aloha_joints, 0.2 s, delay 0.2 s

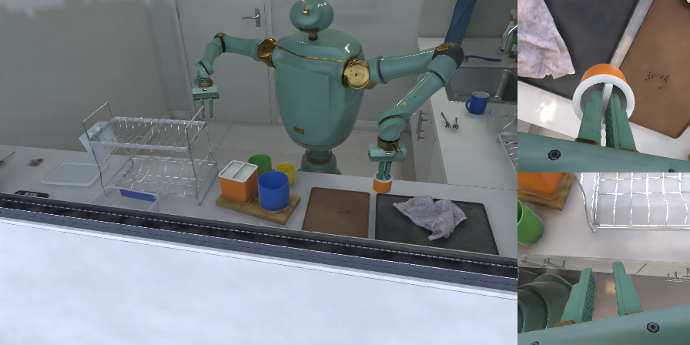R joints 50 91 -50 129 108 -59 7, 405 -312 216, 41 41 -81, 71 -70 0, 22. L joints 26 116 -45 124 119 -70 77, 277 486 173, 0 0 -100, 65 -76 0, 7. Torso joints 377. Base. Camera 1330 998 994, -55 -60 -57, -70 71 -7
[0.451, 2.024, -0.782, 2.167, 2.076, -1.213, 1.340, 0.06, 0.877, 1.588, -0.872, 2.254, 1.893, -1.032, 0.121, 0.20, 0.377, 0.000, 0.000, 0.000]

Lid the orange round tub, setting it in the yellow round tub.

[0.252, 1.779, -0.376, 2.247, 2.047, -1.519, 1.672, 0.00, 0.878, 1.588, -0.871, 2.253, 1.897, -1.033, 0.120, 0.20, 0.376, 0.000, 0.000, 0.000]
